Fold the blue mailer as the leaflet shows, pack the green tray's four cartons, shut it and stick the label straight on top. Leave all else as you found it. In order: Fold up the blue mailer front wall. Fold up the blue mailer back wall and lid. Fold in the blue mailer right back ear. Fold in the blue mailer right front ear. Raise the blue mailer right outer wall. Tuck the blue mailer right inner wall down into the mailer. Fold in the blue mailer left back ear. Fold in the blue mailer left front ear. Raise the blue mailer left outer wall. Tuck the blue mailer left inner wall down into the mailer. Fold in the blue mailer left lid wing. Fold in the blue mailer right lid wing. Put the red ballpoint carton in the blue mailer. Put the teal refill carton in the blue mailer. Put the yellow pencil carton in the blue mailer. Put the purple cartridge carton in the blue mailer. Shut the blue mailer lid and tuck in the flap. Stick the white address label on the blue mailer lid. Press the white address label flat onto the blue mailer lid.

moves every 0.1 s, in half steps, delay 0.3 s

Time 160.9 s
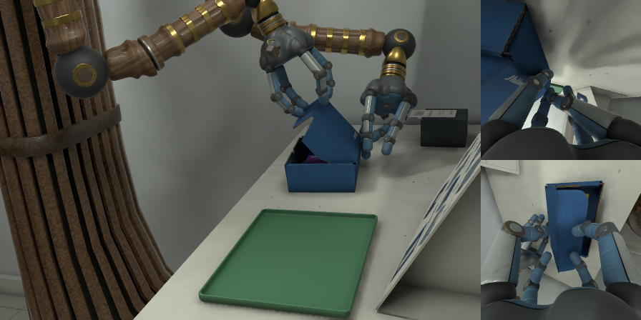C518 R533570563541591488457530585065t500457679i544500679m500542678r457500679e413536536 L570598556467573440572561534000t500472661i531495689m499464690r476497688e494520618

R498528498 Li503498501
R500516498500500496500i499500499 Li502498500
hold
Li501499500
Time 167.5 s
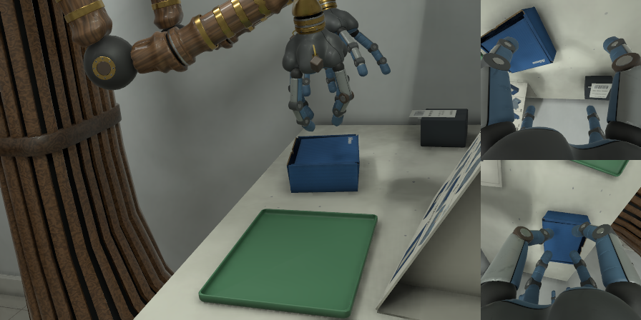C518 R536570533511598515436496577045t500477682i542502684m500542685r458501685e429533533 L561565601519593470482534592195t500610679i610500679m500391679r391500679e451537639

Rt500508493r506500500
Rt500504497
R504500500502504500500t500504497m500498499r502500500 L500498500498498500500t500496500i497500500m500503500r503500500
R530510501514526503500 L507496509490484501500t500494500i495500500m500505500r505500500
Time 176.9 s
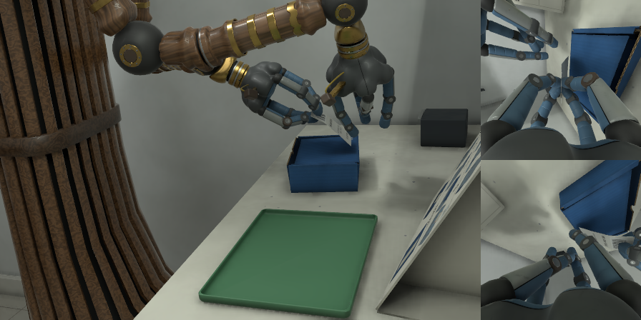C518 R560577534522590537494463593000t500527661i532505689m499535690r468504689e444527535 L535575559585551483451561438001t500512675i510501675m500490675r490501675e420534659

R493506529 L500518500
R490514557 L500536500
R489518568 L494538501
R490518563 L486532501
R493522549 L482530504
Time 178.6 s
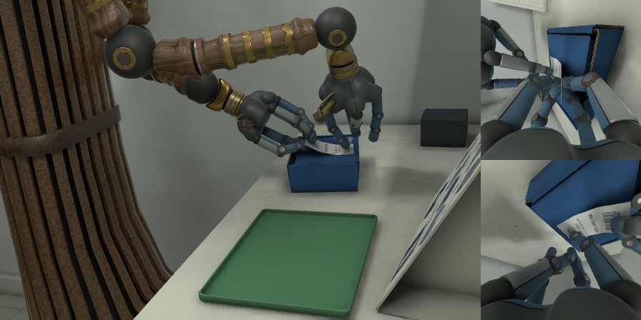C518 R558590552521590537494463593000t500527661i530509688m499535690r468504689e439529538 L531592560585550483451561438001t500512675i510501675m500490675r490501675e419534659

Ri507492502 L510490497508500541500i499500500m500501500r500499500
Ri507491502 L508492497509500545500t500506501i506500501m500494501r494499501
Ri508491502 L502494498509502547500t500510503i511500502m500489502r489499503
Ri509490503 L488496501506502536500t500510503i511499502m500489502r486498503
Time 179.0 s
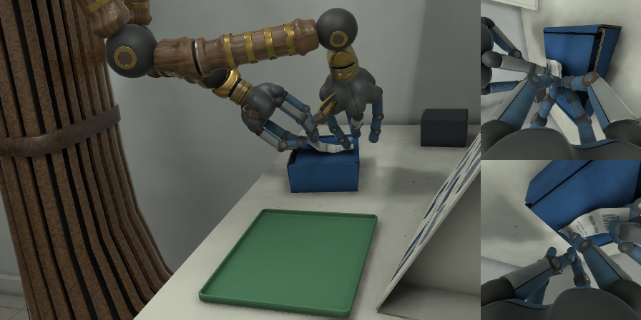C518 R558590552521590538494463593000t500527661i527510688m499535690r468504689e440529538 L532591560575564485442554439005t500513675i512501676m500488676r489502675e421535656

R498512502i510489503 L472498503504500522500t500511504i508499502m500492502r483496505
Ri510488502 L458496506503500508500t500510504
Ri509487502 L449492509500500498500t500502501r497499501
Ri511487502 L439492512497500492500r502501500
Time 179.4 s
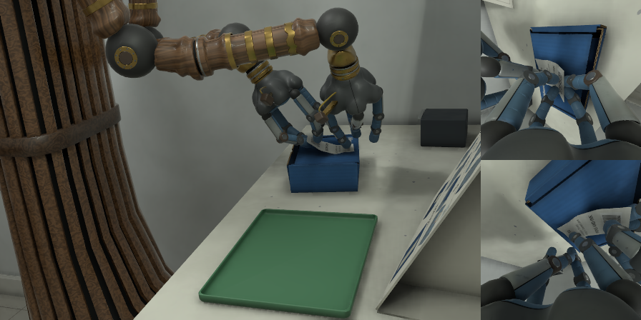C518 R558590553520590538494463593000t500527661i528510689m499535690r468504689e440529538 L531590560553584489428538442018t500517676i521500678m500480677r485503675e429537649

Ri512486502 L433490513497500488500t500497500i499500500m500501501e459488550
Ri513486502 L433490513499500486500t500498499i497500499m500502499r502500499
Ri514486502 L437494511499500488500t500494497i491500496m500508496r508500496
Ri515486502 L455496509499500490500t500499500i500500501m501500500r502500500
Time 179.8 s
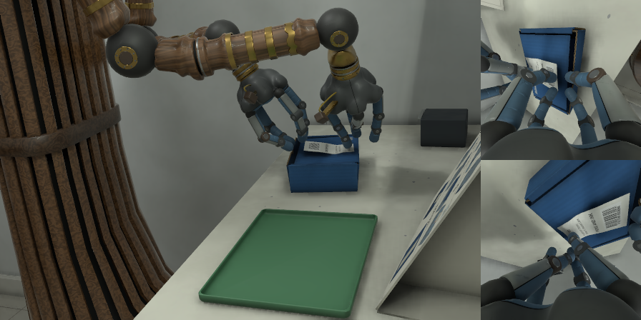C518 R558590553521590538494463593000t500527661i526509689m499535690r468504689e440529538 L522589562551585489427537442030t500526679i524500679m500476678r473499679e423536654

Ri516485502 L472498505499500494500t500501501i502500501
Ri517485502 L486498501i504500502m500497502
Ri518485502
Ri518484502
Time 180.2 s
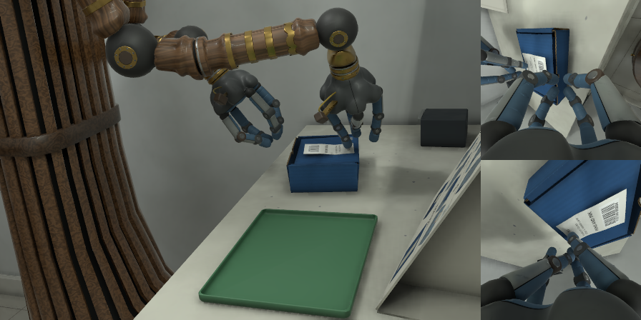C518 R558590553521590538494462593000t500527661i526507689m499535690r468504689e440529538 L508588565559580488431543442021t500521677i519500677m500480677r479500677e416533664

Ri519484501
R496512496i520484501 L500504500500504500500t500498500i498500500m500502500r502500500
R500510496i520483501 L499530510500528496500t500497499i495500498m500504498r504500498
R503502494i522483502 L502556518497550494500t500499500i498500500m500501500r501500500
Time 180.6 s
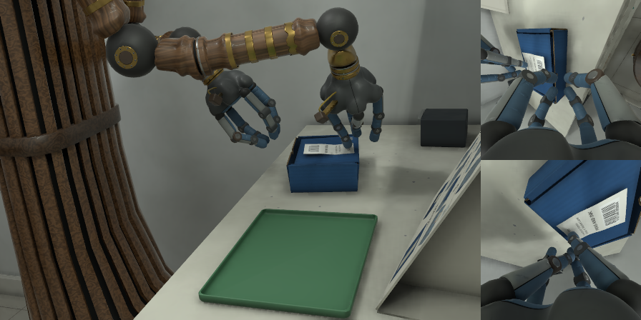C518 R558590553521590538495462592000t500527661i527507689m499535690r468504689e440529538 L507587565560579488431543442026t500523679i523500679m500477679r477500679e415532665

R503502492498502498500i526483502 L508560517497544494500t500497499i495500498m500504498r504500498
R503506494i514485502 L515550510498526496500t500493497i491500496m500509496r509500496
Ri510487502 L518538502498512498500t500501501i502500501m500499501r499500501
Ri507488502 L522528496e520506496
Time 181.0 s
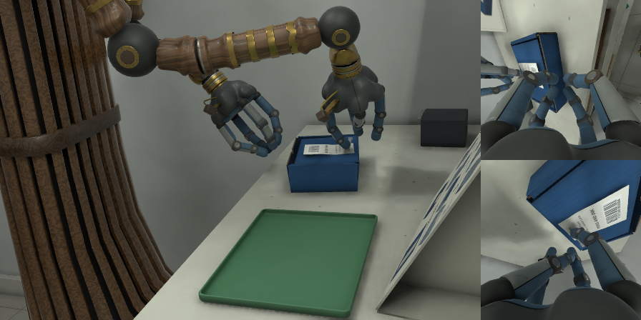C518 R560589553521590538495462592000t500527661i538503688m499535690r468504689e441528539 L507595567557578474421545459021t500521678i520500678m500480678r479500678e412530671

Ri506489502 L519514494r495500503
R493510495i506489502 L514504495
R476510500i505489502 L508500499
R456512505i505490502
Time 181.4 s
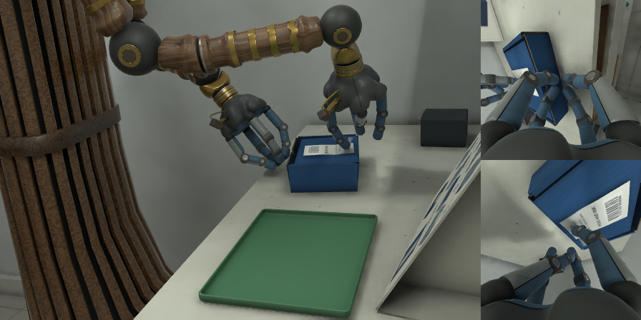C518 R560589553521590538496462592000t500527661i540503689m499535690r468504689e442528539 L512603566556576468418545465020t500520679i520500678m500480678r480500678e415530673

R446510506i508492503 Lm500496502
R445510508i516493504 Lm500494503
R445510510i514494503
R445512510 Lm501493503
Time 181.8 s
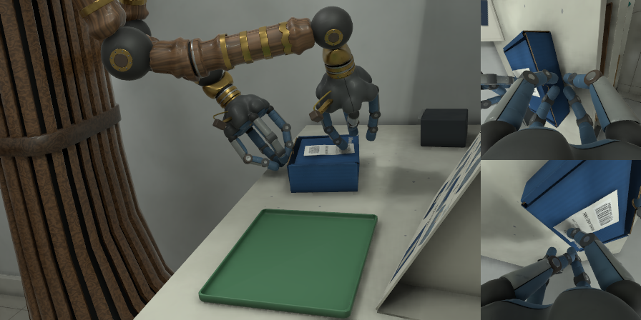C518 R555589553522590537496463593000t500527661i530499688m499535690r468504689e438530538 L513603566556576468418545464019t500521679i521500679m500483677r479500679e416531673

R445512510i517496504 Lm501493503
R445510510i519497504
R449510509i518498504 Lm501492503
R456506505i515499503 L498500500
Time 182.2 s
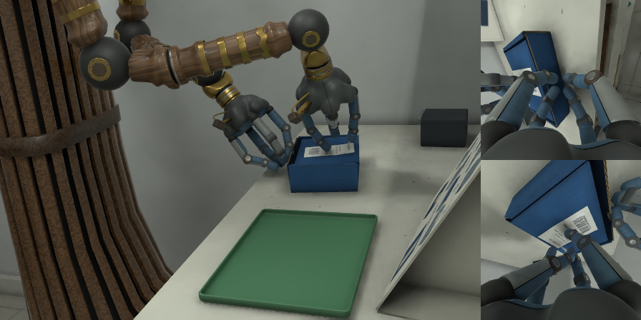C518 R546590555522590537495463593000t500527661i526497688m499535690r468504689e426534535 L513603566556576468418546464020t500521679i521500679m499482678r479500679e416531673

R475474493i519500503 L476496504m501492503
R494440479i518501503 L455486513t500502500i503500500m501490503r498500500
R503420455i507506501 L453456527t500507500i507500500m500493500r493500500
R503424435i494506499 L464426540t500502500i502500500m499502499r498500500
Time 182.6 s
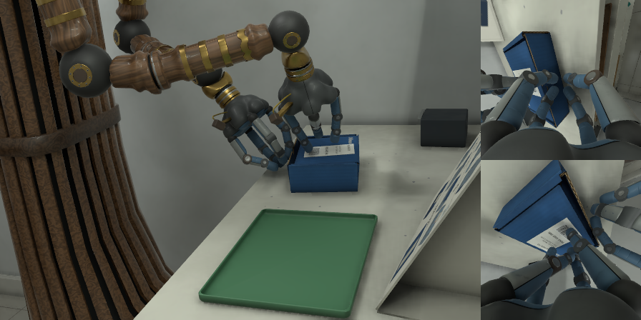C518 R535589556522590537495463593000t500527661i533499690m499535690r468504689e417536532 L513603566556576468418546464023t500521679i521500679m500478679r479500679e416531673

R503434431i492505499 L474420541t500505499i506500500m499499498r494500500e476476545
R502446439i494502499 L479432534t500502500i503500500m500501499r497500500
R501464456e525494507 L486452524t500508500i508500500m500494499r492500500
R501478474 L491472515t500507500i507500500m500493500r492500500
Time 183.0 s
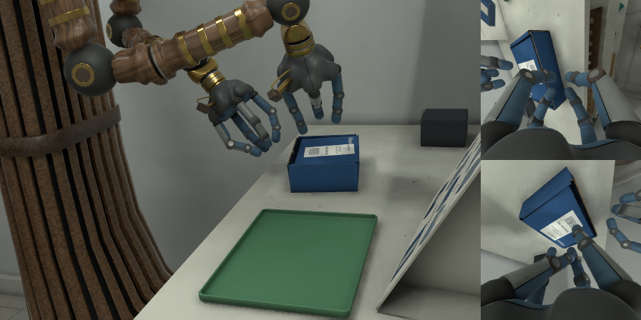C518 R536574546522590537495463593000t500527661i540504691m499535690r468504689e419535532 L504592573556576468418545465033t500525679i525500679m500472680r475500679e409526680

R499488490 L497488506r494500500
L498496502
hold
hold
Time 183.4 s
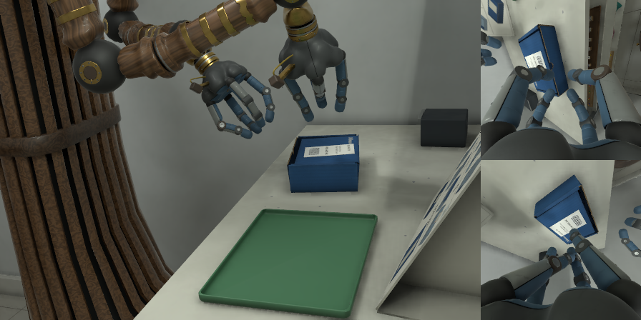C518 R537567538522590537495463593000t500527661i533505690m499535690r468504689e424534533 L502583577556577468418545465047t500533679i533500679m500467679r467500679e406523687

hold
hold
L498500498
hold
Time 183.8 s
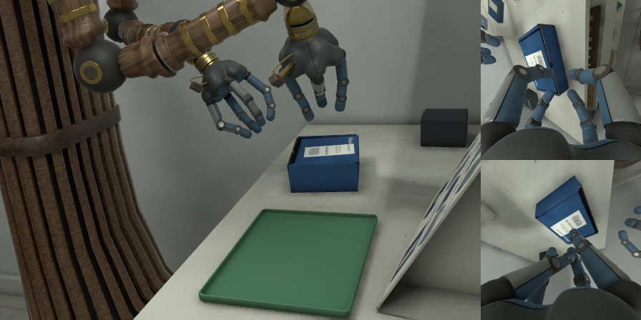C518 R537567537522590537495463593000t500527661i533505690m499535690r468504689e424534533 L502583577556577468418545465049t500534679i534500679m500465679r465500679e405522687

hold
hold
hold
hold
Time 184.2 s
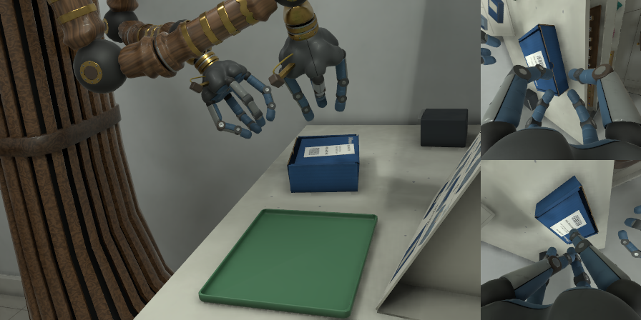C518 R537567538522590537495463593000t500527661i533505690m499535690r468504689e424534533 L502583577556577468418545465049t500534679i534500679m500465679r465500679e405523687

done
